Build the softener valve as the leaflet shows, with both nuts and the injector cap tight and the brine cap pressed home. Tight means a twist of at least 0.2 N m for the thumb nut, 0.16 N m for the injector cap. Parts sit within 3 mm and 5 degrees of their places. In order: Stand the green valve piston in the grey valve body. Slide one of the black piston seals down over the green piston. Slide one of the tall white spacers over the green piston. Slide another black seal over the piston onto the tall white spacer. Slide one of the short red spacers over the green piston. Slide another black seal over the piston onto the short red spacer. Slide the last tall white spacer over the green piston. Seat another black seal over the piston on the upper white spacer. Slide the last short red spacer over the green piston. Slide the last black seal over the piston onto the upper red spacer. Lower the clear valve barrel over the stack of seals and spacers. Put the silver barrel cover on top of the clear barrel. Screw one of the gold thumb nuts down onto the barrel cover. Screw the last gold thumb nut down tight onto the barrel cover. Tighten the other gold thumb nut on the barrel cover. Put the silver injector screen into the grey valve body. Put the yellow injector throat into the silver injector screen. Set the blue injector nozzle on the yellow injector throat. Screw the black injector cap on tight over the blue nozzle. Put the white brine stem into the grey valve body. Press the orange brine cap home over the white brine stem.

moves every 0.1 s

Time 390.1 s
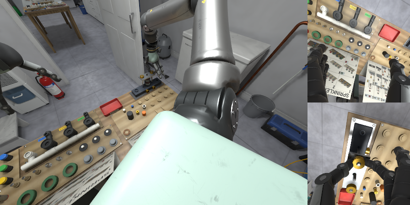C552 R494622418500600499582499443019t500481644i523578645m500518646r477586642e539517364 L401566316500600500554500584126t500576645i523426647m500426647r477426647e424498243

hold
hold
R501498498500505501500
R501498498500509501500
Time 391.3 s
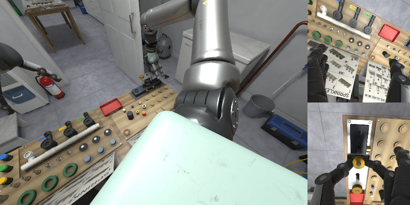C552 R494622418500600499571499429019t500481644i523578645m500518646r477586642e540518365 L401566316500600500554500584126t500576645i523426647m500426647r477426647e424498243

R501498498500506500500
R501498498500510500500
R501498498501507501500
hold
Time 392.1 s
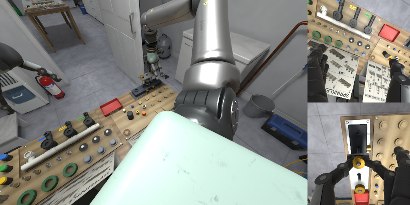C552 R494622418500600499564499423019t500481644i523578645m500518646r477586642e540519365 L401566316500600500554500584126t500576645i523426647m500426647r477426647e424498243

R501498499500510500500
hold
R501499498501503500500
hold
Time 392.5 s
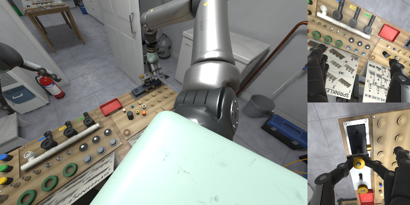C552 R494622418500600500557500418019t500481644i523578645m500518646r477586642e541519365 L401566316500600500554500584126t500576645i523426647m500426647r477426647e424498243

hold
R501498498500505500500
R501498499500509500500
R501498499500507500500
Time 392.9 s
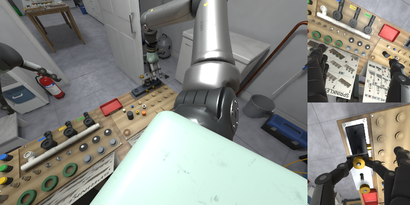C552 R494622418500600499551499414019t500481644i523578645m500518646r477586642e541520365 L401566316500600500554500584126t500576645i523426647m500426647r477426647e424498243

hold
hold
R501498498500506501500
R501498498500510501500
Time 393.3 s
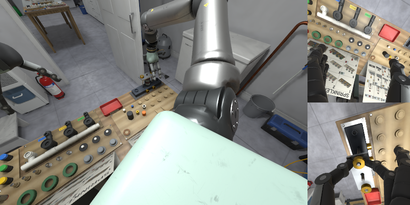C552 R494622418500600499546499411019t500481644i523578645m500518646r477586642e541520365 L401566316500600500554500584126t500576645i523426647m500426647r477426647e424498243

R500498498500508500500
hold
R500498498501501500500
hold
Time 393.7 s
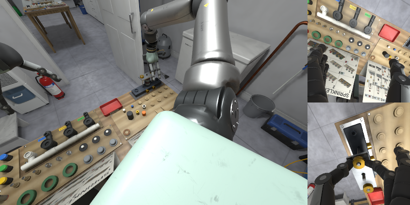C552 R494622418500600500542500409019t500481644i523578645m500518646r477586642e541520365 L401566316500600500554500584126t500576645i523426647m500426647r477426647e424498243

hold
R501498498500506500500
R501498498500510500500
R501498498500507500500
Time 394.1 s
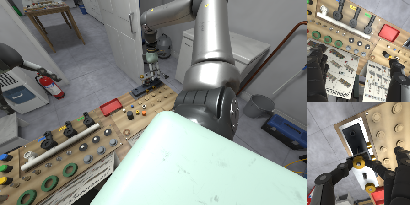C552 R494622418500600500535500406019t500481644i523578645m500518646r477586642e541521365 L401566316500600500554500584126t500576645i523426647m500426647r477426647e424498243

hold
hold
hold
hold
R501497498
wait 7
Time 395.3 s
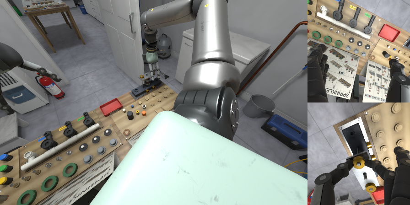C552 R494621418500600499534499406019t500481644i523578645m500518646r477586642e541521365 L401566316500600500554500584126t500576645i523426647m500426647r477426647e424498243

R501497498500506500500
R501498497500510500500
R501498497501508500500
hold
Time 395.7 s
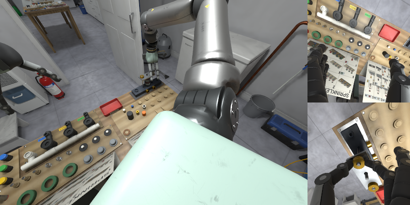C552 R494622418500600500526500403019t500480644i523578645m500518646r477586642e542521365 L401566315500600500554500584126t500576645i523426647m500426647r477426647e424498242

hold
R501497498500506501500
R501497498500510501500
R501498498500507500500
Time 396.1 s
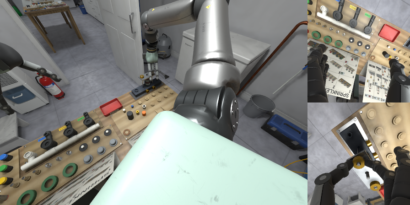C552 R494621418499600499518500402019t500480644i523578645m500518646r477586642e543522365 L401566315500600500554500584126t500576645i523426647m500426647r477426647e424498242

hold
hold
R501498498500506500500
R501498498500510500500
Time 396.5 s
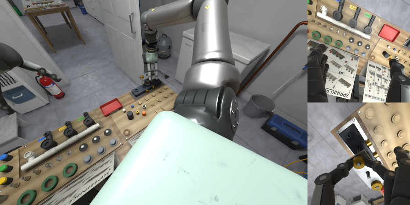C552 R494622418500600499513499401019t500480644i523578645m500518646r477586642e542522366 L401566316500600500554500584126t500576645i523426647m500426647r477426647e424498243

R501498498501508500500
hold
hold
R501498498500506500500
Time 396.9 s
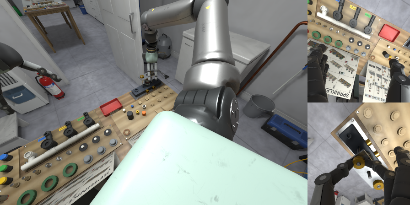C552 R494622418500600500508500400020t500480644i523578645m500518646r477586642e543522366 L401566316500600500554500584126t500576645i523426647m500426647r477426647e424498243

R501498498500510500500
hold
R499497498500503501500
hold
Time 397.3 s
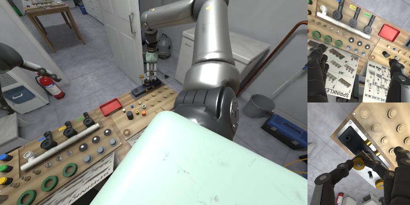C552 R495622418500600499500499400019t500481644i523578645m500517646r477586642e542523366 L401565316500600500554500584126t500576645i523426647m500426647r477426647e424498243

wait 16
Rt500515494m500476489
Rt500504499m500494498
Rt500499500m500501500
R498498498
Rt500500499
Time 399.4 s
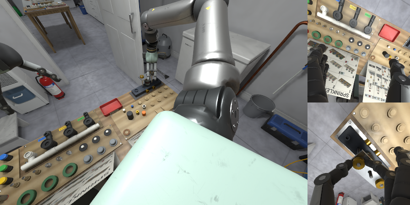C552 R495621418500600499499499400023t500478644i523578645m500519646r477586642e543523366 L401566316500600500554500584126t500576645i523426647m500426647r477426647e424498243

Rt500500499m500500499
Rt500497500m500503500
Rt500494500i500510495m500506500r500507495
Rt500493500i500514492m500507500r500511492
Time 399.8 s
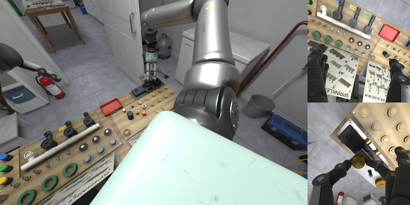C552 R494621418499600499499499400030t500475644i523582644m500523646r477588640e543523366 L401566316500600500554500584126t500576645i523426647m500426647r477426647e424498243

Rt500496501i500514492m500504501r500512491
R501497499500499500500i500512492r500510492
R501492499500496500500i500511492r500507494e498500500
R500487498500492500500t500501500i500509493r500505496
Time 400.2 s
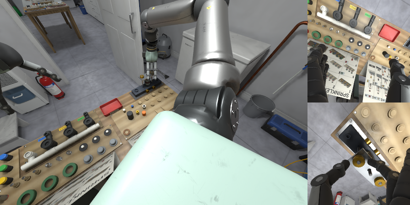C552 R494619418499600499503499400037t500472645i523598634m500526647r477600631e543523366 L401565316500600500554500584126t500576645i523426647m500426647r477426647e424498243

R499484496500488500500i500506494
R497484495501485500500
R496489494501483500500i500502498
R494494494500482500500i500504496
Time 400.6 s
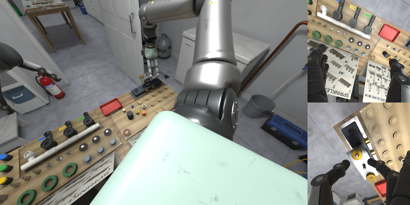C552 R493614417499600500527500404036t500472645i523599633m500526647r477602629e543519365 L401565316500600500554500584126t500576645i523426647m500426647r477426647e424498243

R493498493500481500500i500504496
R494500493500481500500
R494499493500482500500i500504496
R493498493500482500500i500504496
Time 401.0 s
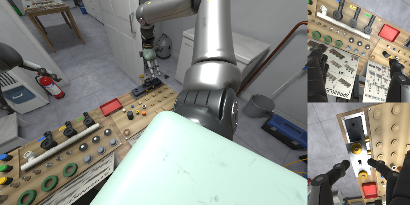C552 R489614414500600499553500415036t500472645i523599633m500526647r477602629e541517364 L401565316500600500554500584126t500576645i523426647m500426647r477426647e424498243

R493498492500482500500i500504496
R493499492500482500500
R493499492501482500500
R493499492501482500500
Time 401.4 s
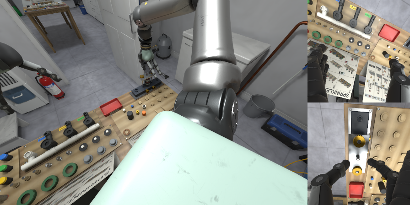C552 R487615412500600500572500431036t500472645i523598633m500526647r477602629e538514363 L401565316500600500554500584126t500576645i523426647m500426647r477426647e424498243

R493498493500482500500i500504496
R493499492500481500500
R493499493500481501500
R494498493500482500500e494499500
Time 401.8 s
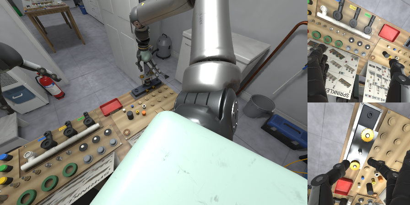C552 R483614409500600500590500457036t500472645i523598633m500526647r477602629e536512362 L401565316500600500554500584126t500576645i523426647m500426647r477426647e424498243

R494498493500482500500i500504496
R493499493500482500500
R493499493500482500500
R494499493500482500500
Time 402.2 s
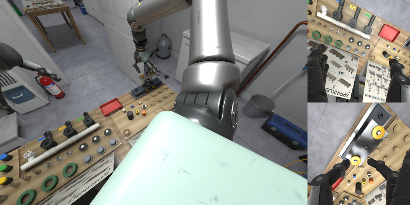C552 R480614407500600500599500483036t500472645i523598633m500526647r477602629e534510362 L401565316500600500554500584126t500576645i523426647m500426647r477426647e424498243

R494500493500481500500i500504496
R495503493500482501500i500506494
R497509496500484501500
R499513498500487500500
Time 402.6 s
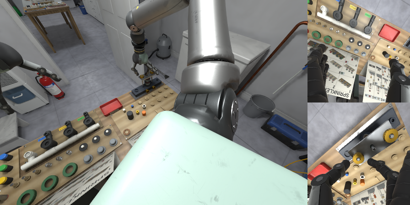C552 R478618405500600499600500509036t500472645i523599632m500526647r477602629e531509362 L401565316500600500554500584126t500576645i523426647m500426647r477426647e424498243

R500512499500493500500i500504496
R501507499
R501503498
hold
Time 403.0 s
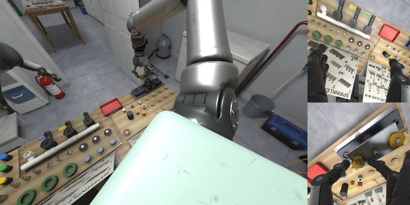C552 R478621405500600499599500513036t500472645i523599633m500526647r477602629e530511362 L401565316500600500554500584126t500576645i523426647m500426647r477426647e424498243

R500498498501500500500
R500498499i500504496
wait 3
R501499499i500504496
hold
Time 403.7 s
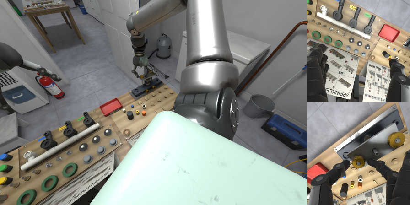C552 R478621405500600500599500513036t500472645i523598633m500526647r477602629e530510362 L401565316500600500554500584126t500576645i523426647m500426647r477426647e424498243

hold
Rm500498500
R500499498t500504500m500495500
Rt500505500m500494500
Rm500494500
R500499499t500505500m500495500
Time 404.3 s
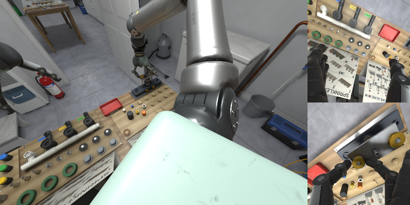C552 R478621405500600500599500513027t500476645i523598633m500521647r477602629e530511362 L401565316500600500554500584126t500576645i523426647m500426647r477426647e424498243

Rt500505500
Rt500502499m500495498
Rt500506498i500502498m500487495r500498502
Rt500510496i500499501m500480492r500494505
Rt500511496i500496503r500492506
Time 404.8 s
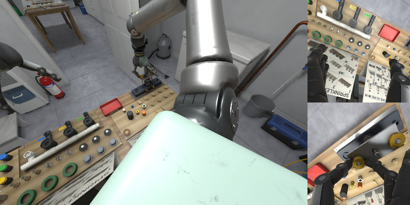C552 R478621405500600500599500513022t500479644i523597634m500519646r477602630e530511362 L401565316500600500554500584126t500576645i523426647m500426647r477426647e424498243

Rt500511496i500495504m500480492r500493506
Ri500495504m500481492r500494505
Ri500495504r500493504
R500498498500506500500
